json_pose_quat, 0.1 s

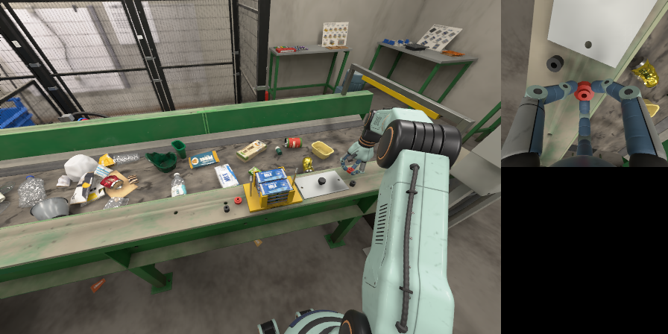R 510 -388 40, 0 0 -100, 99 -11 0, 25, tips 0 -21 145, 17 10 145, -18 10 145. Base. Camera 51 192 639, 69 -16 -71, -22 -97 0
{"arm": {"position": [0.510, -0.388, 0.040], "rotation": [0.001, 0.746, 0.666, 0.002], "gripper": 0.025, "thumb": [0.000, -0.021, 0.145], "index": [0.017, 0.010, 0.145], "middle": [-0.018, 0.010, 0.145]}, "base": [0.000, 0.000, 0.000]}

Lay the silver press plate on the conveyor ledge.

{"arm": {"position": [0.520, -0.378, 0.031], "rotation": [-0.001, 0.825, 0.565, 0.005], "gripper": 0.010, "thumb": [0.000, -0.006, 0.138], "index": [0.001, 0.001, 0.136], "middle": [0.000, 0.000, 0.135]}}
